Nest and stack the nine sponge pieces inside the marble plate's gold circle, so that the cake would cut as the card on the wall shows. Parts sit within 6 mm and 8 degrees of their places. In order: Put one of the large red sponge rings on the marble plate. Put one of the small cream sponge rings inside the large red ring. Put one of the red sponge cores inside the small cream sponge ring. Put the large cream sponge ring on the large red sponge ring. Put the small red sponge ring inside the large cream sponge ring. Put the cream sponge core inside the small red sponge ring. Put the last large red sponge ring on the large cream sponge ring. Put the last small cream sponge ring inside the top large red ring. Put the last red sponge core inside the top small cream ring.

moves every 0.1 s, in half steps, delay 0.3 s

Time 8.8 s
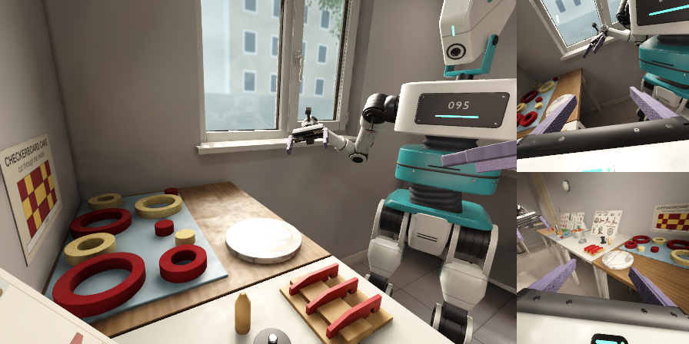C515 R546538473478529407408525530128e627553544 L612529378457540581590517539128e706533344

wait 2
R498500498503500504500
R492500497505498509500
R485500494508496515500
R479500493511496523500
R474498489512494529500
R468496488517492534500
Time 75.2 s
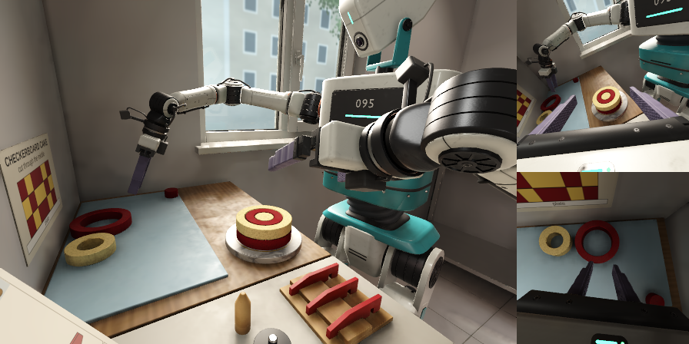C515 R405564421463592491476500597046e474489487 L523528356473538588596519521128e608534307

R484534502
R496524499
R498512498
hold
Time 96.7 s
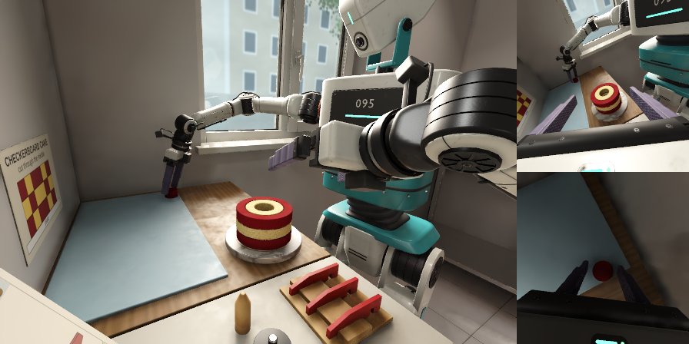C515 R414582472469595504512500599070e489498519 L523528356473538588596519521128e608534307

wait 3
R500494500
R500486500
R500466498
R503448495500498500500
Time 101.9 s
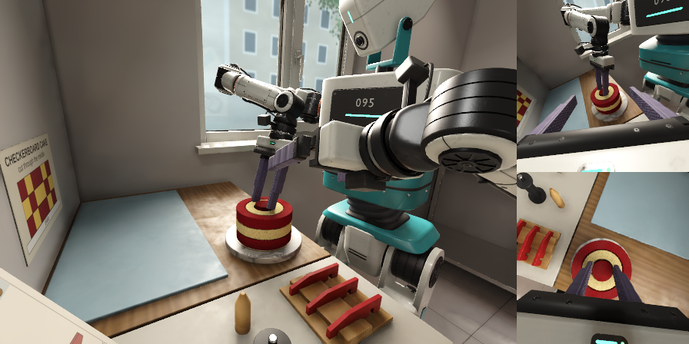C515 R504563397476595480435500576057e474479467 L523528356473538588596519521128e608534307

hold
R500496500
R502486502500500500533
R509466507
R514446512
R519430518
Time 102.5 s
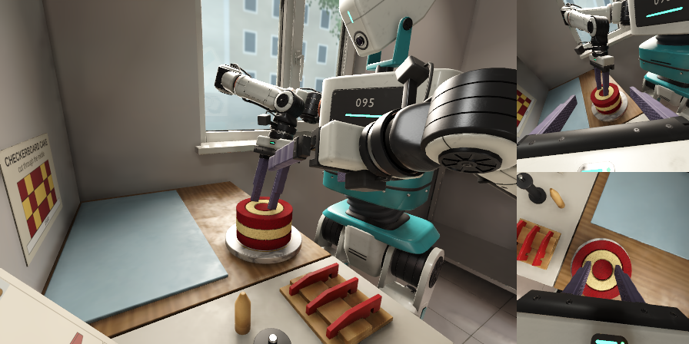C515 R504563397476595480435500576057e474479467 L523528356473538588596519521128e608534307

R521420519
R518424516e519458522
R516434514e519462518
R512454511
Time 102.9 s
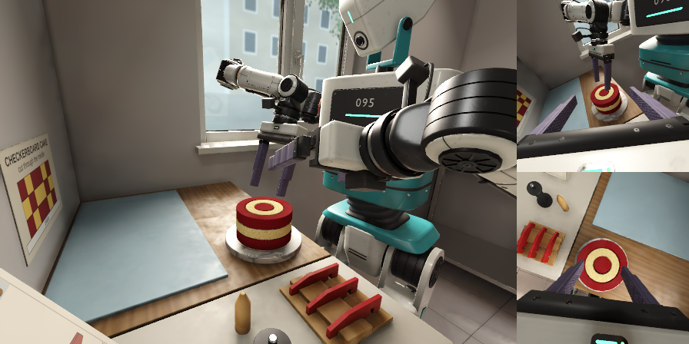C515 R507552399476595479435500576090e476474470 L523528356473538588596519521128e608534307

R505476505
R502492502
R500498500
hold
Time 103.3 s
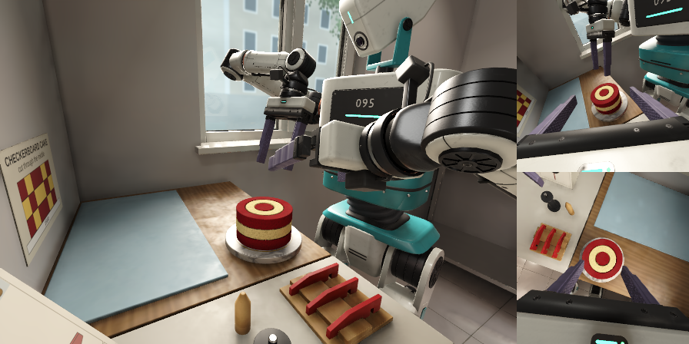C515 R510537402476595479434500576090e479466474 L523528356473538588596519521128e608534307

hold
hold
hold
hold
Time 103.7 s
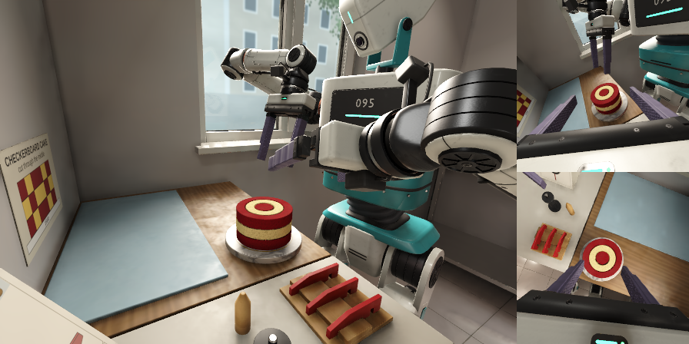C515 R511536402476595480435500576090e480466475 L523528356473538588596519521128e608534307

hold
hold
hold
hold
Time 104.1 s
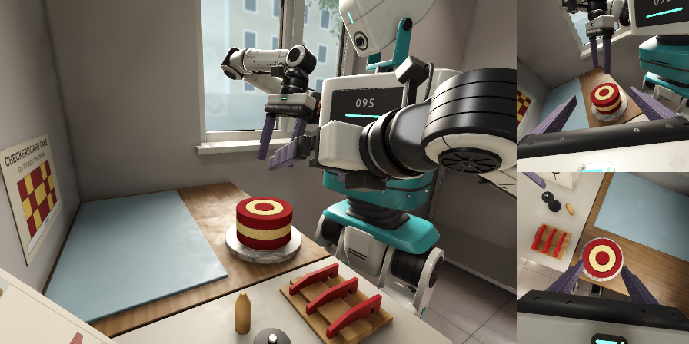C515 R510536402476595480435500576090e480466475 L523528356473538588596519521128e608534307

hold
hold
hold
hold
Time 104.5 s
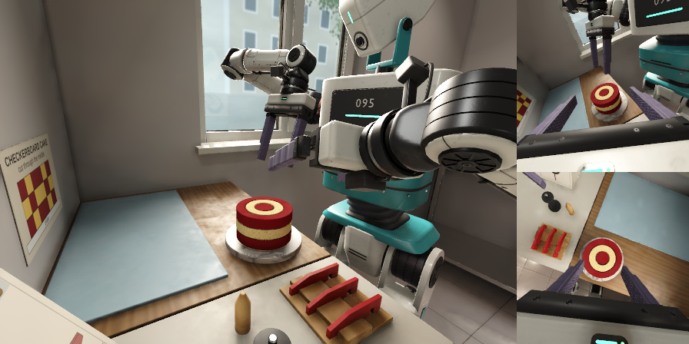C515 R510536402476595480435500576090e480466475 L523528356473538588596519521128e608534307

done
